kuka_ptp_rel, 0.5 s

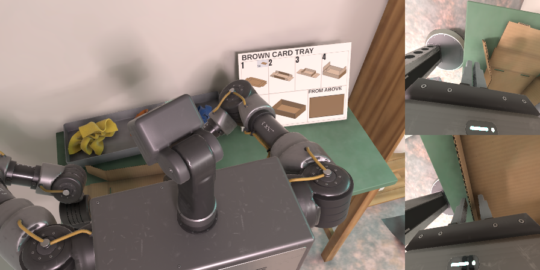R joints 77 -3 -120 106 -50 -25 -74, 335 48 31, 1 25 -97, 100 -7 0, 26. L joints 83 39 -126 138 -64 -33 89, 293 273 79, 0 0 -100, 100 -8 0, 5. Torso joints 872. Base. Camera -244 54 1203, 59 -14 -79, -25 -97 -2

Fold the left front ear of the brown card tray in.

R: PTP_REL {A1 -1.02, A2 -0.10, A3 -0.58, A4 -0.94, A5 0.79, A6 -0.89, A7 -1.04}
R: GRIP(0.0)
L: PTP_REL {A1 -4.22, A2 1.37, A3 0.62, A4 -5.12, A5 2.85, A6 -1.50, A7 -6.81}
L: GRIP(7.6)
